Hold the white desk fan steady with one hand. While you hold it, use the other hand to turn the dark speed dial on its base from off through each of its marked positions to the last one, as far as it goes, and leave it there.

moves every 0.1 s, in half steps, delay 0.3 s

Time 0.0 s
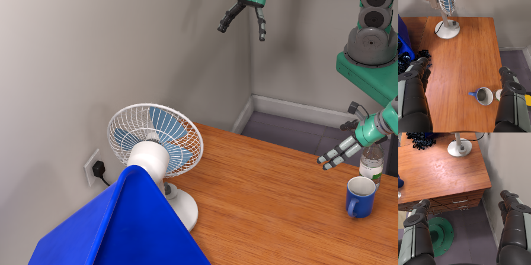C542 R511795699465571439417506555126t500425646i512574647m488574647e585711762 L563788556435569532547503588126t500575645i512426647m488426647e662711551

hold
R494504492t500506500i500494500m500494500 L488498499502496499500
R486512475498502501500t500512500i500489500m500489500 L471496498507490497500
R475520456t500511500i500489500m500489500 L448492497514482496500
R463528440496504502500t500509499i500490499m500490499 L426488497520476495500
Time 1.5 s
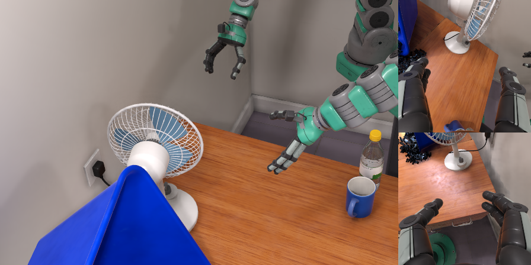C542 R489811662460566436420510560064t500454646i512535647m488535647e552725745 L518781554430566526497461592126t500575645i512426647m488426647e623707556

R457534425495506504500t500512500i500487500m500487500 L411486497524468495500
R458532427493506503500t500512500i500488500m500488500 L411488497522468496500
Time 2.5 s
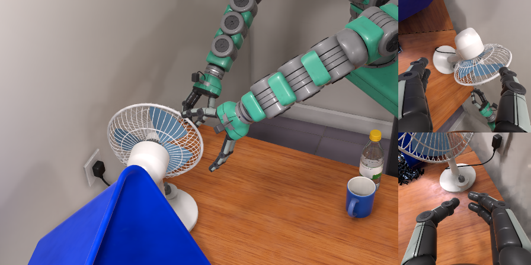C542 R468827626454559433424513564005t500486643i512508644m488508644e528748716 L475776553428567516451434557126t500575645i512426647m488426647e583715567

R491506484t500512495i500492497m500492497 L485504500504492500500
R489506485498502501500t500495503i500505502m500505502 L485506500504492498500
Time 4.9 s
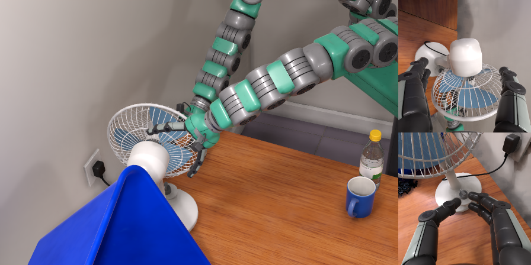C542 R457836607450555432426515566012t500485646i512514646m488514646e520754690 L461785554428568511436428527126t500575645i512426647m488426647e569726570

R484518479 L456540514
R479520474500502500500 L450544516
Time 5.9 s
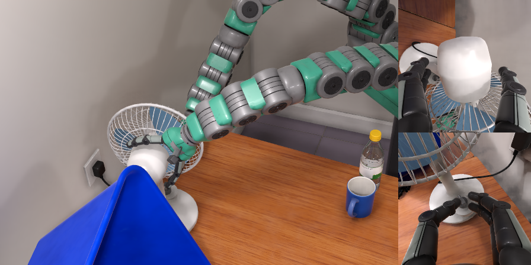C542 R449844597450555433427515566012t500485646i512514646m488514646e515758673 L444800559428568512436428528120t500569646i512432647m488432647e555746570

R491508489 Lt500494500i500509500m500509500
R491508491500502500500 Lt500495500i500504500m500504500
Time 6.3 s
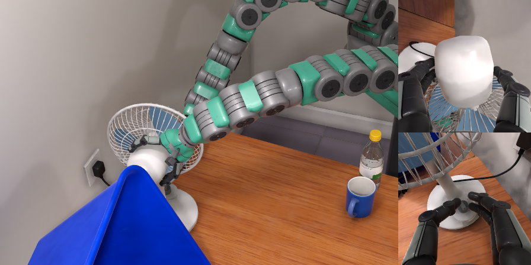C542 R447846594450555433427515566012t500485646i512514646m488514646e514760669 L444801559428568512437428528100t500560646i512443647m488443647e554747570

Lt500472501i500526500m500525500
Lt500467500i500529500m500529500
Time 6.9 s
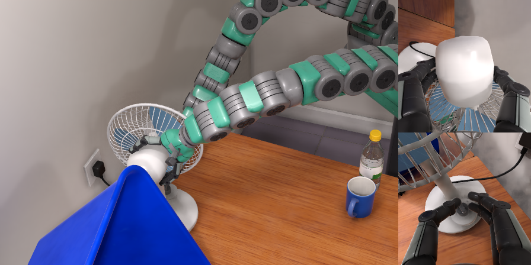C542 R446847593450555433427515567012t500485646i512514646m488514646e513761667 L444801559428568512437428528095t500558647i512445647m488445647e555747570

R499502498 Lt500469498i500528499m500527499
R497506493 Lt500471499i500526499m500526499
R494512487 Lt500473499i500524499m500524499
R501510488 Lt500474499i500523499m500523499
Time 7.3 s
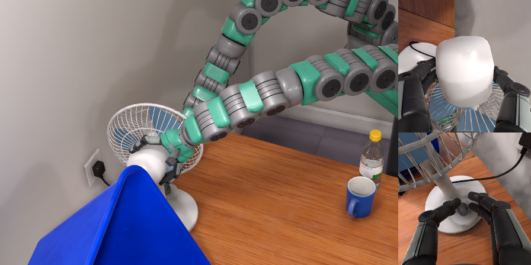C542 R446847593450555433427515567012t500485646i512514646m488514646e514762667 L444801559428568512437428528096t500558646i512445647m488445647e555747570

R510506493 Lt500476500i500522500m500522500
R515502500 Lt500476500i500521500m500521500
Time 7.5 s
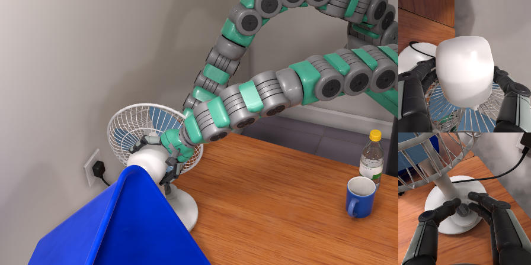C542 R445848592450555433427515567012t500485646i512514646m488514646e513763665 L444801559428568512437428528096t500558646i512445647m488445647e555747570

R514502502 Lt500477500i500520500m500520500
R512500501 Lt500478500
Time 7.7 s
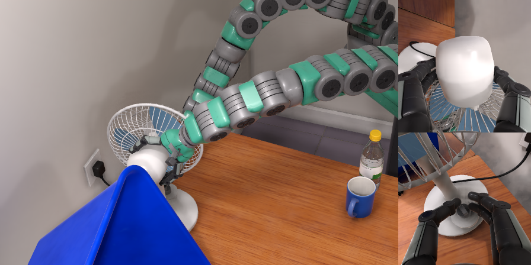C542 R447849591450555433427515567012t500485646i512514646m488514646e514763664 L444801559428568512437428528096t500559646i512445647m488445647e554747570

R511500504
R510500502 Lm500519500
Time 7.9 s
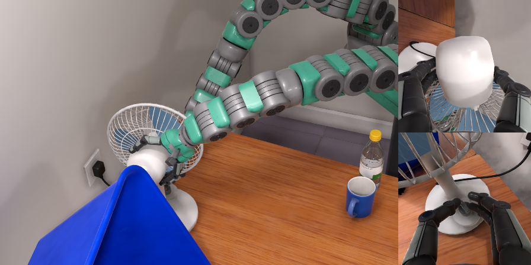C542 R448849591450555433427515567012t500485646i512514646m488515647e514763665 L444801559428568512437428528096t500559646i512445647m488445647e554747570

R511500499m500498500 Li500519500
R510500498
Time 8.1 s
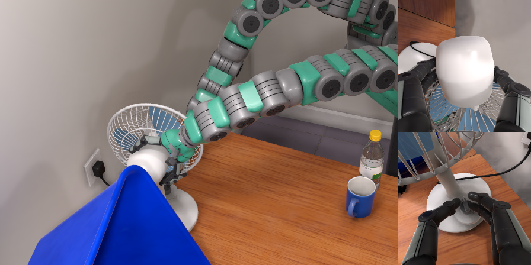C542 R449849592450555433427515567012t500485646i512514646m488515647e515763666 L444801559428568512437428528096t500559646i512445647m488445647e554747570

R508500498m500497499
R506500499
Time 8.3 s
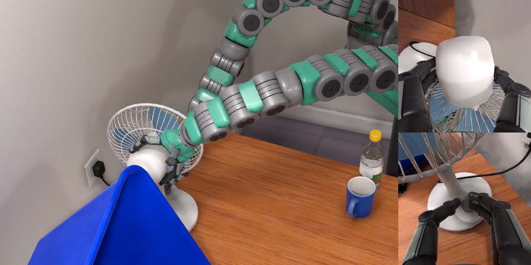C542 R450849592450555433427515567012t500485646i512514646m488515647e516763667 L444801559428568512436428528096t500559646i512445647m488445647e554747570

R504500498m500499499
R505500496
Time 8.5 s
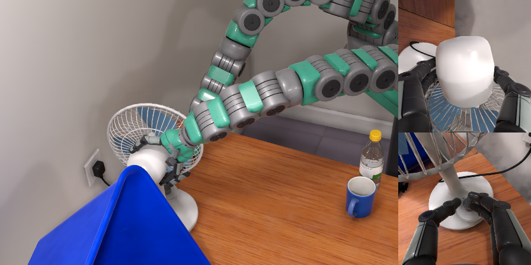C542 R451849592450555433427515567012t500485646i512514646m488514647e516763667 L444801559428568512437428528096t500559646i512445647m488445647e554747570

R506500495m500499500
R508500494
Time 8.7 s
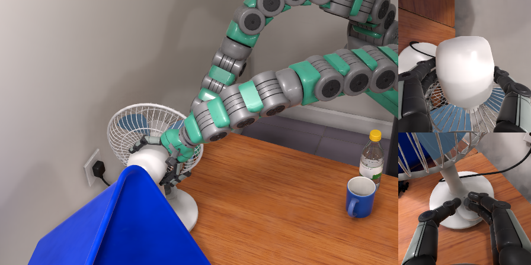C542 R451849592450555433427515567012t500485646i512514646m488514647e516763667 L444801559428568512437428528096t500559646i512445647m488445647e554747570

R507500492
R505500491m500497499
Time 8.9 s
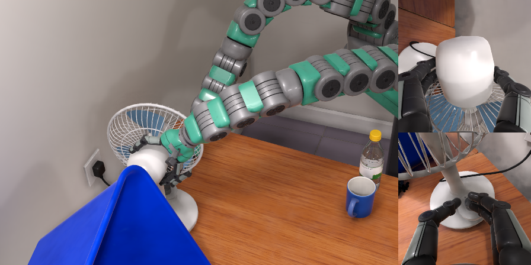C542 R452849591450555433427515567012t500485646i512514646m488516647e517763667 L444801559428568512437428528096t500559646i512445647m488445647e554747570

R504498489m500496499
R502498490
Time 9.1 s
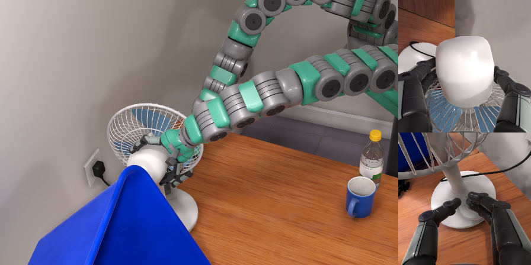C542 R453849590450555433427515567013t500485646i512514646m488516647e517763667 L444801559428568512437428528096t500559646i512445647m488445647e554747570

R500500491m500499500
R498500492
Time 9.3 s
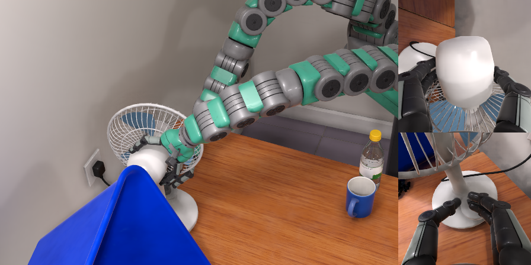C542 R453849589450555433427515567011t500485646i512514646m488514646e518763666 L444801559428568512437428528096t500559646i512445647m488445647e554747570

hold
R500500496
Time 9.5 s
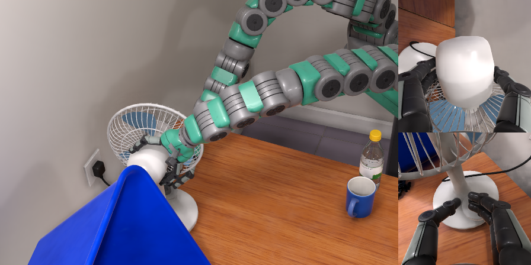C542 R453849589450555433427515567011t500485646i512514646m488514646e518763666 L444801559428568512437428528096t500559646i512445647m488445647e554747570

R503498501
R504496505
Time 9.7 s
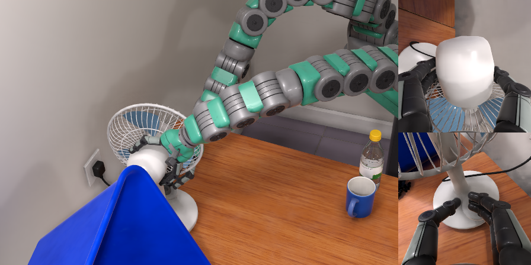C542 R453849589450555433427515567011t500485646i512514646m488514646e518763665 L444801559428568512437428528096t500559646i512445647m488445647e554747570

R505494511
R510488517m500501500
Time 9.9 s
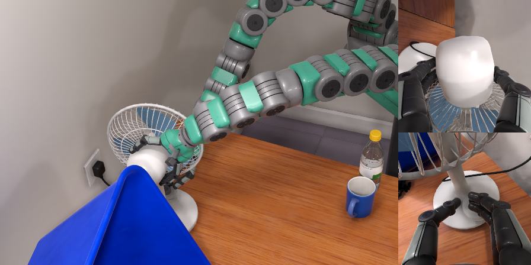C542 R454849589450555433427515567011t500485646i512514646m488513646e518763666 L444801559428568512437428528096t500559646i512445647m488445647e554747570

R513486518m500501500
R511490510
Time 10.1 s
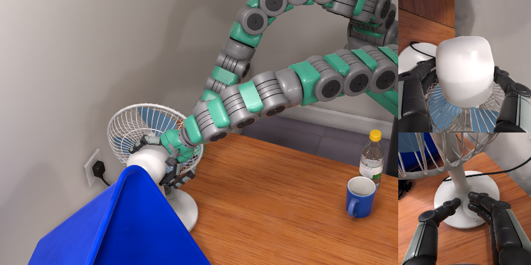C542 R454848590450555433427515567011t500485646i512514646m488513646e518763667 L444801559428568512437428528096t500559646i512445647m488445647e554747570

R504498505500500500500
hold
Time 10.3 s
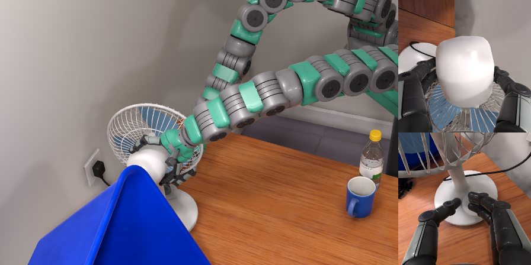C542 R456846592449554433427515567012t500485646i512514646m488514646e519762671 L444801559428568512437428528096t500559646i512445647m488445647e554747570

hold
hold
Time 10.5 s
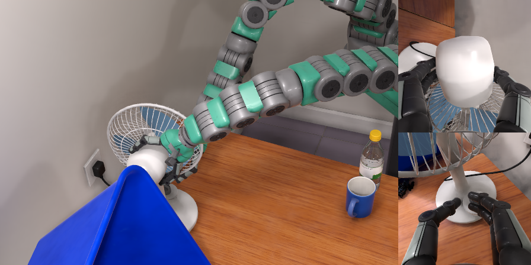C542 R456846592449554433427515567012t500485646i512514646m488514646e520762672 L444801559428568512437428528096t500559646i512445647m488445647e554747570

hold
hold
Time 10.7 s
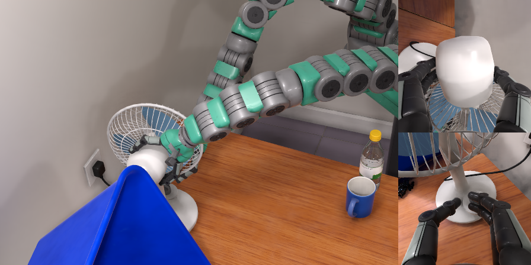C542 R456846592449554433427515567012t500485646i512514646m488514646e520762672 L444801559428568512437428528096t500559646i512445647m488445647e554747570

hold
hold
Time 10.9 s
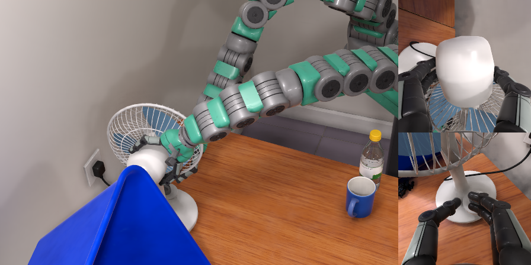C542 R456846592449554433427515567012t500485646i512514646m488514646e520762672 L444801559428568512437428528096t500559646i512445647m488445647e554747570

hold
hold
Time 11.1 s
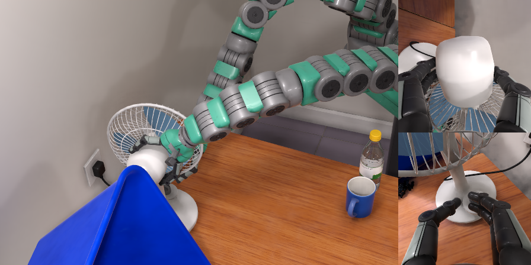C542 R456846592449554433427515567012t500485646i512514646m488514646e520762672 L444801559428568512437428528096t500559646i512445647m488445647e554747570

hold
hold
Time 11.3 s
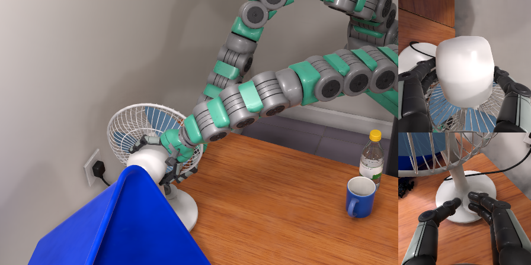C542 R456846592449554433427515567012t500485646i512514646m488514646e520762672 L444801559428568512437428528096t500559646i512445647m488445647e554747570

hold
hold
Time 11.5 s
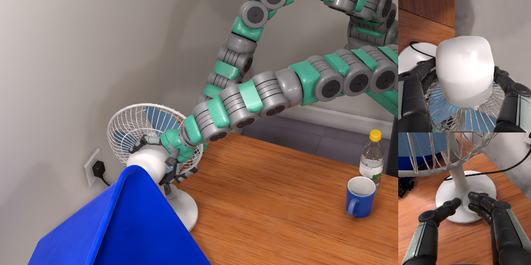C542 R456846592449554433427515567012t500485646i512514646m488514646e520762672 L444801559428568512437428528096t500559646i512445647m488445647e554747570

hold
hold
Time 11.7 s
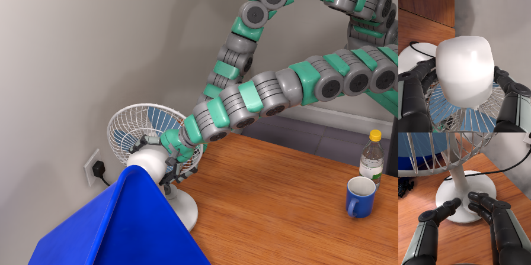C542 R456846592449554433427515567012t500485646i512514646m488514646e520762672 L444801559428568512437428528096t500559646i512445647m488445647e554747570

hold
hold
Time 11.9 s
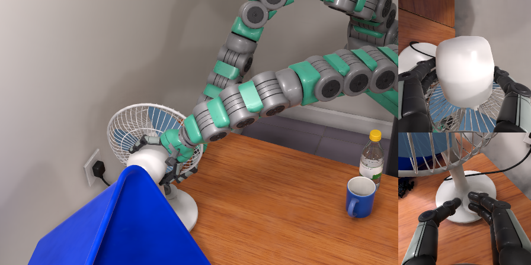C542 R456846592449554433427515567012t500485646i512514646m488514646e520762672 L444801559428568512437428528096t500559646i512445647m488445647e554747570

hold
hold
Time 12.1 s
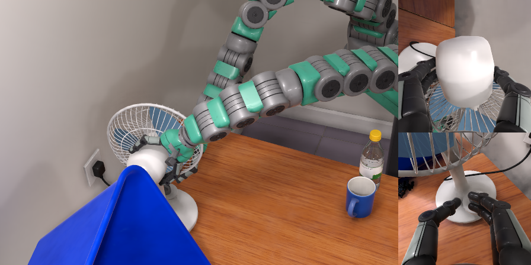C542 R456846592449554433427515567012t500485646i512514646m488514646e520762672 L444801559428568512437428528096t500559646i512445647m488445647e554747570

hold
hold
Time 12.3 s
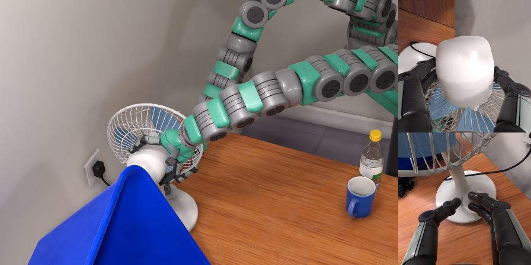C542 R456846592449554433427515567012t500485646i512514646m488514646e520762672 L444801559428568512437428528096t500559646i512445647m488445647e554747570

hold
hold
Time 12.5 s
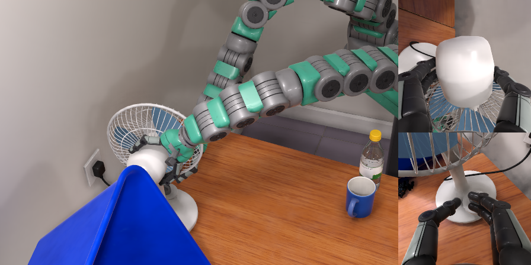C542 R456846592449554433427515567012t500485646i512514646m488514646e520762672 L444801559428568512437428528096t500559646i512445647m488445647e554747570

hold
hold
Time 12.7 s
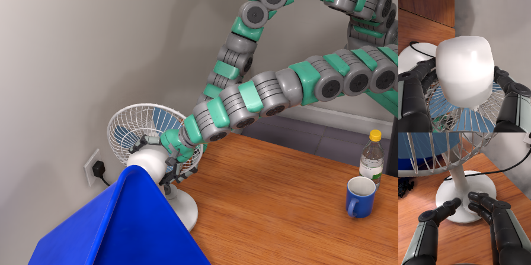C542 R456846592449554433427515567012t500485646i512514646m488514646e520762672 L444801559428568512437428528096t500559646i512445647m488445647e554747570

hold
hold
